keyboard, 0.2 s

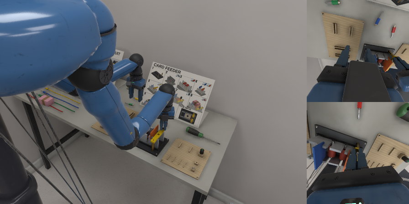R 92 757 866, 0 100 0, 100 0 -1, 8. L -63 683 1027, 0 100 0, 86 0 -51, 50. Base. Camera 855, 3 57 82, 100 -5 0

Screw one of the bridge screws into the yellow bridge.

R> e8 x8
